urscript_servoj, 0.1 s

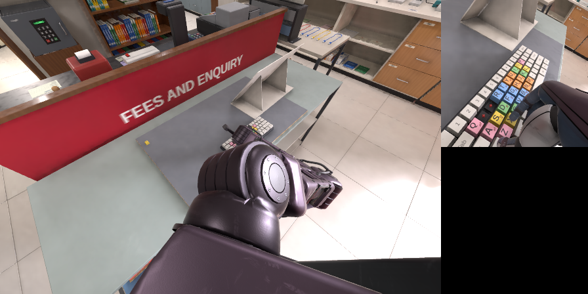R joints -47 23 46 114 14 -77 102, 120 -529 63, 29 -2 -96, -47 -87 -13, 14, tips 13 20 105, 13 58 105, 5 37 62, -8 33 56, -18 33 50. Torso joints 714. Base. Head -72 54. Camera 70 -72 676, 18 -55 -81, -95 -30 0
servoj([-0.8211, 0.3989, 0.7964, 1.9944, 0.2393, -1.3477, 1.7874])
rq_move(210)
set_thumb([0.013, 0.020, 0.105])
set_index([0.013, 0.058, 0.105])
set_middle([0.005, 0.037, 0.062])
set_ring([-0.008, 0.033, 0.056])
set_little([-0.018, 0.033, 0.050])
set_torso([0.714])
set_base([0.000, 0.000, 0.0000])
set_head([-1.2642, 0.9484])

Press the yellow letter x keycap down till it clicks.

servoj([-0.8191, 0.4018, 0.7956, 1.9866, 0.2497, -1.3488, 1.7834])
